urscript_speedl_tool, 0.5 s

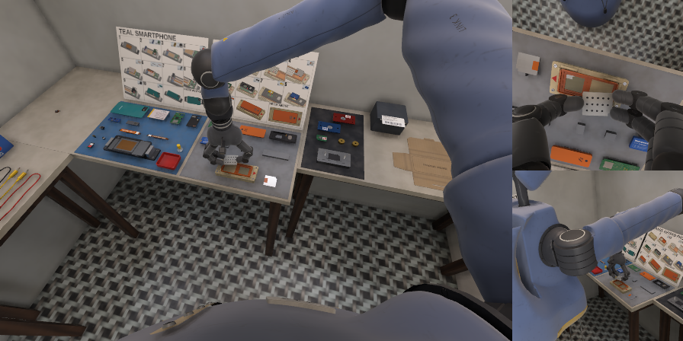R -94 679 527, 5 100 -1, -100 5 6, 41, tips 0 -33 159, 15 31 160, -15 31 161. Base. Head -4 54. Camera 1532, 0 81 58, 100 0 0

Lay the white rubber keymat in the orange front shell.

speedl(in_tool([0.020, 0.007, 0.022, -0.08, -0.01, 0.28]), a=5)
rq_move(211)
set_thumb([0.000, 0.000, 0.000])
set_index([0.000, 0.000, 0.000])
set_middle([0.000, 0.000, 0.000])
set_base([0.000, 0.000, 0.000])
set_head([0.00, 0.00])
